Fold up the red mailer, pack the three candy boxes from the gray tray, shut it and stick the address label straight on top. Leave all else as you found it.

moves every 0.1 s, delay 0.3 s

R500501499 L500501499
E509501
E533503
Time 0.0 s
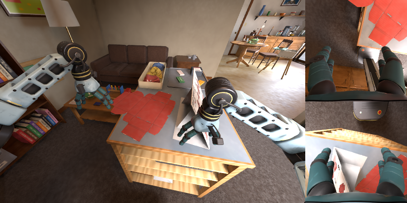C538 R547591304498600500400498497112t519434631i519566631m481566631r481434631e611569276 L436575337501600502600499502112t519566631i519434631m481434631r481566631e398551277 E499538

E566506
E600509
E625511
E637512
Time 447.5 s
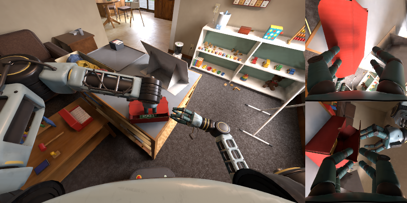C553 R531612315407497536494403478012t519485631i519514631m481514631r481486631e587610219 L497600325494586550493450586073t518545631i519455631m481455631r481545631e425540294 E497553

R507512517491490483500
R504513516491490483500
R499513515491490482500
R494514515491490482500 Lm500501500
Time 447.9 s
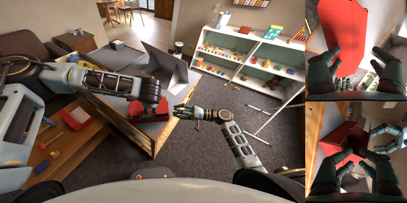C553 R535616321404518523478403486012t519485631i519514631m481514631r481486631e597608232 L497600325495586550493450586073t518545631i519456631m481454631r481545631e425540294 E497553

R489515516491490483500
R486515516492490483500
R486513514493491486500
R487510511495493488500
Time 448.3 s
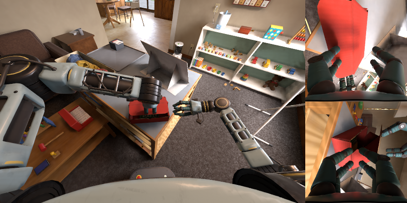C553 R535621326408538509461408492012t519485631i519514631m481514631r481486631e601604247 L497600325494586550493450586073t518545631i519455631m481455631r481545631e425540294 E497553

hold
hold
R498501500500500498500
hold
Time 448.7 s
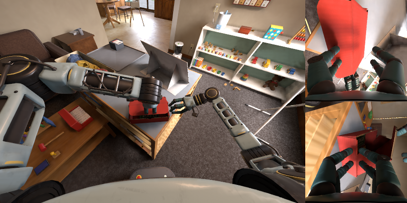C553 R531625331415553495447415495012t519485631i519514631m481514631r481486631e599601260 L497600325494586550493450586074t518545631i519455631m481455631r481545631e426539294 E497553

hold
Li500500501
hold
hold
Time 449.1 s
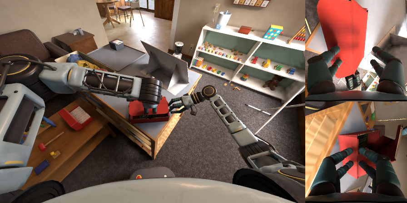C553 R530626332417556493444417495012t519485631i519514631m481514631r481486631e598601262 L497600325494586550493450586073t518545631i519455631m481455631r481545631e425540294 E497553

R498500499
Li500501500
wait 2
R499503499 Li500502500
R498505499
R498507499
R498507499
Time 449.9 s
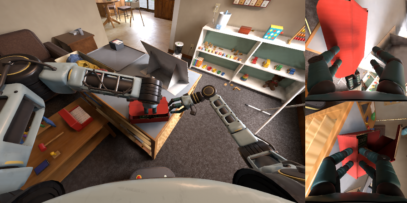C553 R530626332417556493444417495012t519485631i519514631m481514631r481486631e598601262 L497600325494586550493450586074t518545631i519454631m481455631r481545631e425540294 E497553

R499507499
R499507499
R499506499
hold
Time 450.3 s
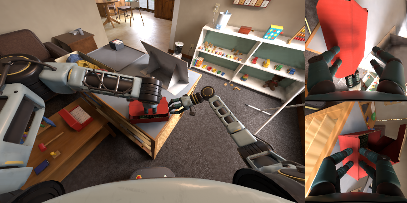C553 R529628332417556493444417495012t519485631i519514631m481514631r481486631e597601262 L497600325494586550493450586073t518545631i519455631m481455631r481545631e425540294 E497553

hold
Rm500498499
hold
Ri500498499
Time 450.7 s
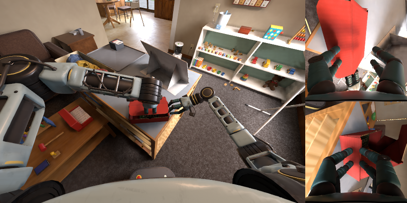C553 R529629332417556494444417495014t519485631i519515631m481516632r481486631e597601262 L497600325494586550493450586073t518545631i519455631m481455631r481545631e425540294 E497553

Rm500497499 L499503500i500500501
Ri500497499 L499506500i500500501
L499509500i500499500
Ri500497500m500497499 L499512501500500500500i500500499
Rm500496499 L499513502
L499514503i500502500
Ri500496499 L499513503500500500500
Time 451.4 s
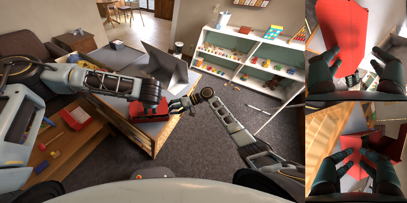C553 R529629332417556494444417495014t519485631i519515631m481515631r481486631e597602262 L497602325494586550493450586074t518545631i519454632m481455631r481545631e426540294 E497553

L498512504
L498511504499500500500
L499510505
L499510505
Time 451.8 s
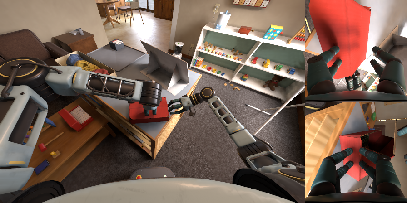C553 R529629332417556493445417495013t519485631i519515631m481515631r481486631e597602262 L497605325494587549493450587074t518545631i519454631m481455631r481545631e426542295 E497553

Rm500496499 L499509505i500502500
L499508505
L499507505i500502501m500500501
Ri500496499 L499507505500500500500m500501501
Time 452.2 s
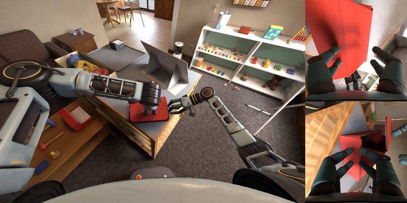C553 R529629332417556493445417495013t519485631i519515631m481515631r481486631e597602262 L497608327494588548493452587074t518545631i519454631m481455631r481545631e426544295 E497553

L499506505i500499500
Rm500496500 L499506505m500503501
L499505504500500500500m500504500e501497500
Lm500505500
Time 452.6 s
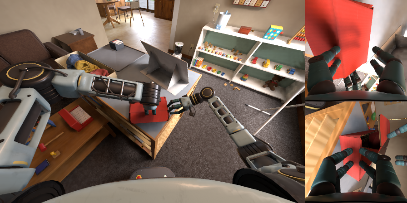C553 R529629332417556494445417495013t519485631i519515631m481514631r481486631e597602262 L497611329494588548493452587072t518545631i519456631m481452631r481545631e427545295 E497553

Rm500495499
Ri500496500
Lm500504501
hold
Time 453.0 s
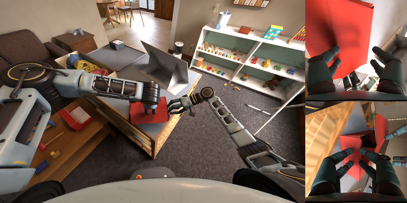C553 R529629332417556494445417495013t519485631i519514631m481514632r481486631e597601262 L497612330494588547493453588073t518545631i519455631m481453631r481545631e427544295 E497553

Ri500496499 Lm500501500
Rm500496498
L499504499m500499500
L499506499
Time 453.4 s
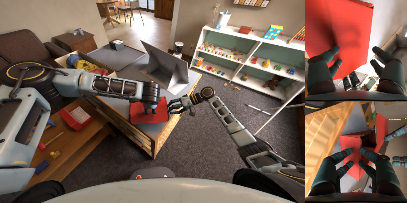C553 R529628332417556494445417494012t519485631i519514632m481514632r481486631e597601262 L497611330494588547493452588073t518545631i519455631m481456631r481545631e427544295 E497553

L499510498
Ri500496498 L499513497
L499515497m500499500
L499515498
L499514498
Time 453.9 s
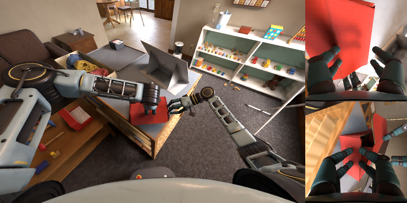C553 R529628332417556493445417495012t519485631i519514632m481514631r481486631e597601262 L497613330494588547493452588073t518545631i519455631m481456631r481545631e427545295 E497553

L499511499
L499507499
L499504500
Rm500497499 Lm500498500
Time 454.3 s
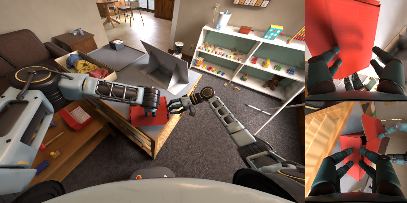C553 R529628332417556493445417495012t519485631i519514631m481514631r481486631e597601262 L497618329494588547493452588073t518545631i519455631m481456631r481545631e428547295 E497553

hold
Li500498500
hold
L499501500
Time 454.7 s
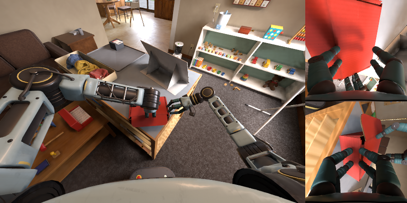C553 R529628332417556494445417495012t519485631i519514631m481514631r481486631e597601262 L497618329494588547493453588073t518545631i519456631m481456631r481545631e428548296 E497553

Ri500497499 L499498500m500497500
L499492501
L500486502
L500482502
Ri500496500 L500481502i500501500m500499500
L499481503
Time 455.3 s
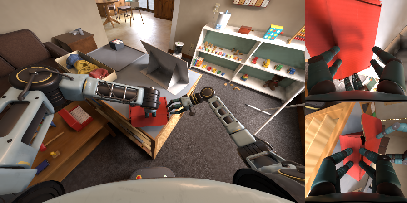C553 R529628332417556493445417495013t519485631i519514631m481514631r481486631e597601262 L497618329494588547493453588074t518545631i519455631m481455631r481545631e427547295 E497553

L499480504
L499480504m500501500
Ri500496499 L499480505
L499482505
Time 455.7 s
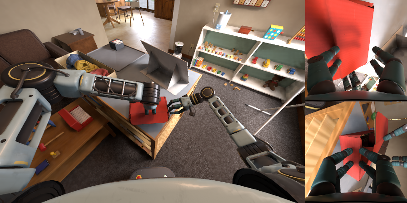C553 R529628332417556493445417495013t519485631i519514631m481514631r481486631e597601262 L497611330494588547493452588074t518545631i519454631m481454631r481545631e427544295 E497553

L499485504
L499490502
hold
hold
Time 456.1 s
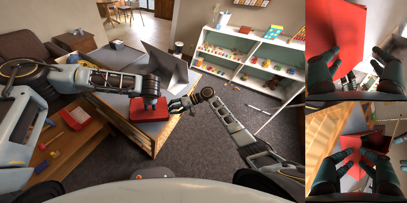C553 R529628332417556493445417495012t519485631i519514632m481514631r481486631e597601262 L497604332494588548493452588074t518545631i519455631m481454631r481545631e426541295 E497553

Ri500496498
hold
hold
hold
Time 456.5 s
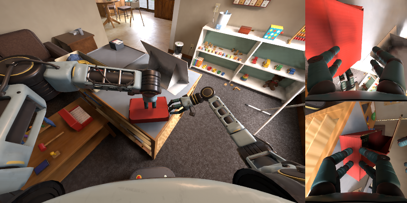C553 R529628332417556493445417495012t519485631i519514631m481514631r481486631e597601262 L497602333494588547493452588074t518545631i519455631m481455631r481545631e426540294 E497553

hold
L499501500
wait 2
Ri500497499 L500500492498500499500
Rm500497500 L502499484496500499500
L504498472493500499500
Ri500496500 L506497464491500500500e503494500
L508498459490500499500
L508499457489500499500
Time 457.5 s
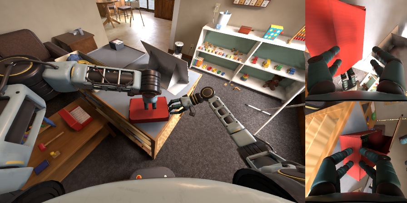C553 R529628332417556493445417495012t519485631i519514631m481514631r481486631e597601262 L497601330495589545493455589074t518545631i519455631m481455631r481545631e426540294 E497553

L508500456487500499500
L509502456485500499500
L509503456484500499500
Rm500497499 L509505456484500499500
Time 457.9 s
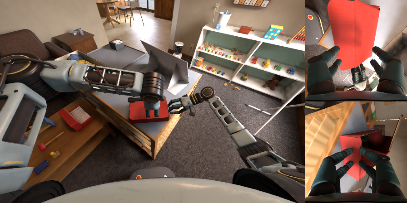C553 R529628332417556494445417495013t519485631i519514632m481514632r481486631e597601262 L500600317496593535492464593073t518545631i519455631m481455631r481545631e427539294 E497553

L508509457485500499500
Ri500496498 L508514460486500499500
Rm500497498 L506523468488501499500
L504530477490501499500
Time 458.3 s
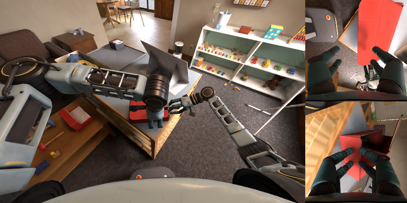C553 R529628332417556493445417495013t519485631i519514632m481514632r481486631e597601262 L503601302497598519492481598073t518545631i519455631m481455631r481545631e429541295 E497553

L501531490e503514501
L500527499
L499518503499500500500
hold
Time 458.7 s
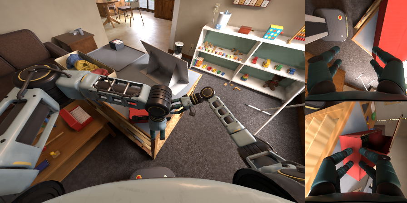C553 R529628332417556493445417495012t519485631i519514631m481514631r481486631e597601262 L506609292498600506492494600073t518545631i519455631m481455631r481545631e431547296 E497553

hold
Rm500497500
hold
Ri500497500
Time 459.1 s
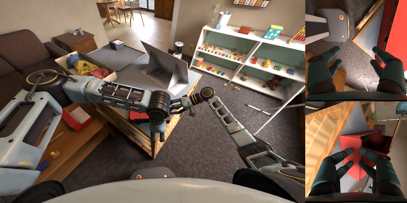C553 R529629332417556493445417495012t519485631i519514631m481514630r481486631e597602262 L506615292498600504492496600073t518545631i519455631m481455631r481545631e432550296 E497553

L499501501
L499501504
Ri500496499 L499503505
L499504505
L499506504
L499507505
L498507506
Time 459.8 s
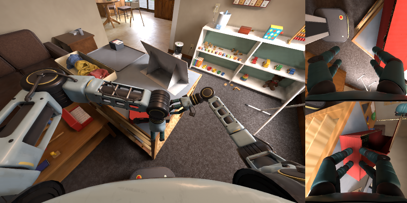C553 R529629332417556493445417495013t519485631i519514631m481514631r481486631e597602262 L506615293498600504493496600073t518545631i519455631m481455631r481545631e431550296 E497553

L498508507t500501500
L498508509
L498509510t500503500
L498509512r500503500
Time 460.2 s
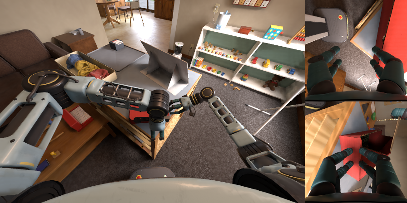C553 R529629332417556494445417495013t519485631i519514631m481514631r481486631e597602262 L506617295498600504493496600072t518543631i519455631m481455631r481544631e431551296 E497553

L498510512t500503500
L498508510
Rm500497499 L499505507r500505500
Ri500498499 Lr500506500
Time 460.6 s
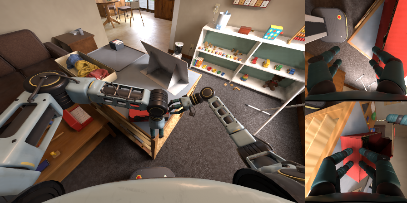C553 R529629332417556494444417495012t519485631i519513631m481514631r481486631e597602262 L505619298498600504493496600073t518545631i519455631m481455631r481543631e431552296 E497553

Lt500499500
Lr500507500
Rm500498500 Lr500508500
R500502499i500499500m500499500
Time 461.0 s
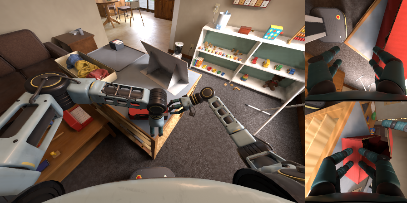C553 R529629332417556494445417495011t519485631i519513631m481513631r481486631e597602262 L505621300498600504493496600075t518546631i519455631m481455631r481542631e431553296 E497553

R504502501 L500501498500502500500r500509499
R509501503 L500501496500504500500r500509499
R511501509499501500500i500501500 L500500493500506500500r500507499
R511500515 L500500492500507500500
R508500522500503500500m500501500 L500500493r500499500
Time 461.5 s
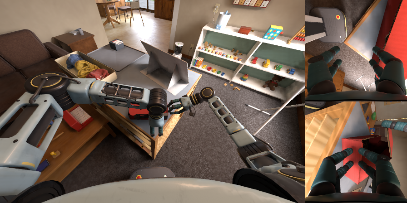C553 R530629332417556494444417495011t519485631i519513631m481513631r481486631e597601262 L505621301498600505493495600074t518545631i519455631m481455631r481544632e431553296 E497553

R505501526 Lr500496500
R502503529501504499500 Lr500495500
R500504530500504499500
R499503531500504499500
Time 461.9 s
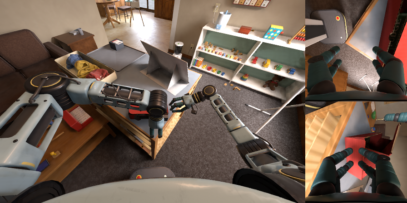C553 R533629336417556494445417496012t519485631i519513631m481513631r481486631e596600265 L505621298498600505500495600074t518545631i519455631m481455631r481550631e431553296 E497553

R498503531500504500500
R498504532501504500500
R499505532
R499505533
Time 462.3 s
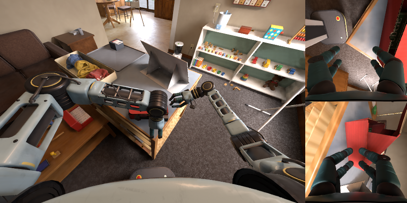C553 R534630346417556497444417498012t519485631i519514631m481514631r481486631e592598272 L505621298498600505500495600074t518545631i519455631m481455631r481546631e431553296 E497553

R498505533
R496505530
R491506525
R484505518
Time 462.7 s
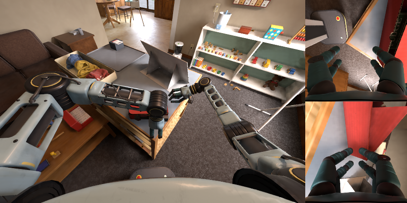C553 R534631357417555500445417500012t519485631i519514631m481514631r481486631e585594281 L505621298498600505500495600074t518545631i519455631m481455631r481546631e431553296 E497553

R477505511
R472504505
R470504501
R474503498
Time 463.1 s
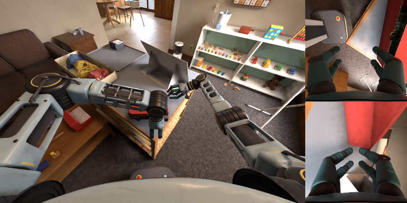C553 R531633366416555500445416500012t519485631i519514631m481514631r481486631e576585291 L505621298498600505500495600074t518545631i519455631m481455631r481546631e431553295 E497553

R479501496i500501501
R487500496i500502501
hold
R497500498
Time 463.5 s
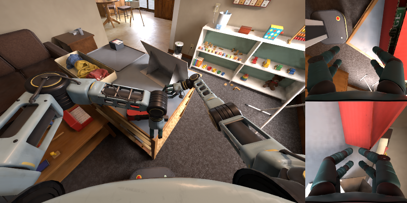C553 R522634368417556500444417500011t519485631i519513630m481514631r481486631e571584293 L505621298498600505500495600074t518545631i519455631m481455631r481546631e431553295 E497553

hold
Ri500502501
hold
R498501500500502500500 L500500498
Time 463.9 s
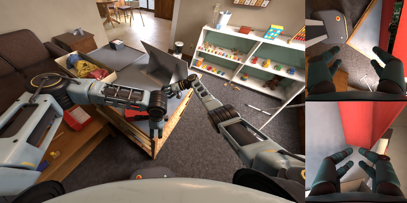C553 R519634367417556500444417500012t519485631i519513631m481514631r481486631e570586292 L505621298498600505500495600074t518545631i519455631m481455631r481546631e431553295 E497553

R498501504500506500500i500503501
R497502507500510501500 L500500497500499500500
R497502509500512501500i500501500 L500499496500498500500
R497501507500510501500 L500499496500497500500
R498501504500507501500i500499499 L499498496500496500500
R497501501 L499498497500496500500
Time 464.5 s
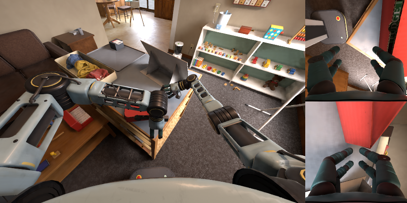C553 R519635369417556504444417503014t519485631i519515632m481514631r481486631e571587291 L506620298498600505500495600074t518545631i519455631m481455631r481546631e431553296 E497553

R494501500500501499500i500499500 L498497498500496500500
R489500500500500498500 L497497498500497500500
R485499499500500497500 L495496499500497500500
R483499498500500496500 L493496500500497500500
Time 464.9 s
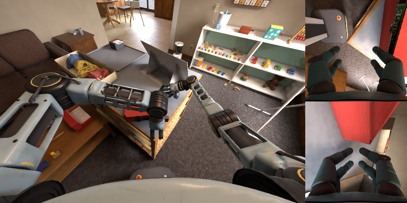C553 R518635371417555512446416508013t519485631i519515631m481514631r481486631e572590289 L505620297498600505496495600074t518545631i519455631m481455631r481546631e431552296 E497553

R483499497500499494500 L493495501500496500500
R485498498499498493500 L492494501
R488498498499498493500 L491493501500497500500
R491498498499498494500 L491493501500497500500
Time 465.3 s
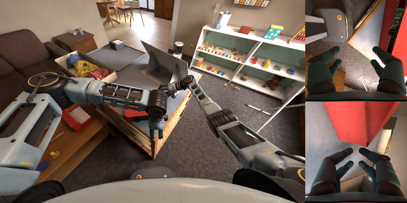C553 R514635371419557512444418508012t519485631i519514631m481514631r481486631e570590289 L504618296498600504493495600074t518545631i519455631m481455631r481546631e430552295 E497553

R493499497500498495500 L492495502500497500500
R496499497500498496500 L495497501
R498499497500499498500
hold
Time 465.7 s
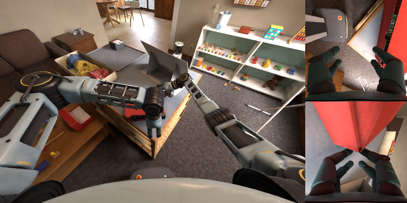C553 R510634371423563510437422508012t519485631i519514631m481514631r481486631e568589291 L502616297498600504489495599074t518545631i519455631m481455631r481546631e427551295 E497553

L499500499
hold
hold
hold
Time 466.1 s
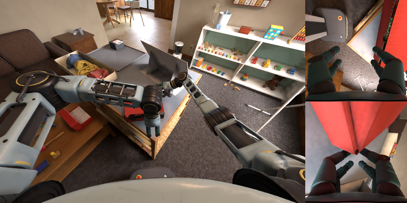C553 R509634370425566509435425507012t519485631i519514631m481514631r481486631e568588291 L501615298498600504487496599074t518545631i519455631m481455631r481546631e426550294 E497553

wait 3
L500501501
L499501502
L499502504
L499503506
L499503506
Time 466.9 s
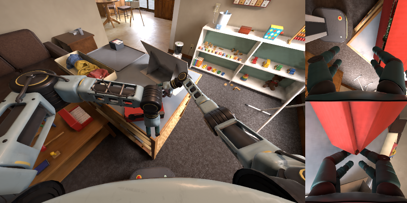C553 R509634370425566509435424507012t519485631i519514631m481514631r481486631e568588291 L500615298498600504487496599074t518545631i519455631m481455631r481546631e426550294 E497553

L499504506
L499505505
L499506505
L499507505
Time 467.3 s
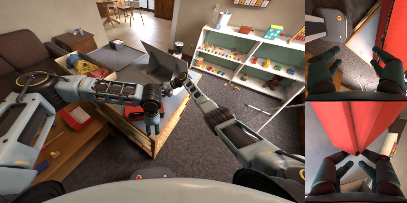C553 R509634370425565509435424507012t519485631i519514631m481514631r481486631e568588291 L500615300498600504487496599074t518545631i519455631m481455631r481545631e426550294 E497553

Rt500501500 L499508505t500502500
R500501498 L499509505r500502501
L499508505t500503500
L499507505t500504500
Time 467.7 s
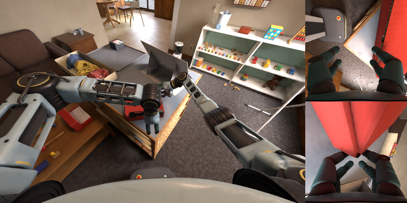C553 R509634370425565509435424507012t518485631i519514631m481514631r481486631e568588291 L500617302498600504487495599072t519543631i519455631m481455631r481544631e426551294 E497553

L499507506r500503500
L499507506t500505500r500504500
L500506507500500500500r500504499e503498501
Rt501501500e502497502 L500506507t500505499
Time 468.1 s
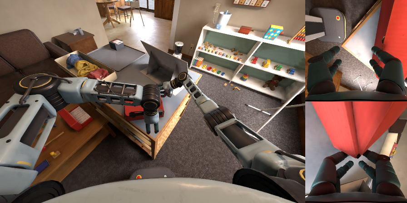C553 R509634370425565509435424507012t518486631i519514631m481514631r481486631e568588291 L500619303498600504487495599072t519543631i519455631m481455631r481543632e426552294 E497553

L500505507r500504499
L499505507t500505499
L499506507r500505499
L499505507
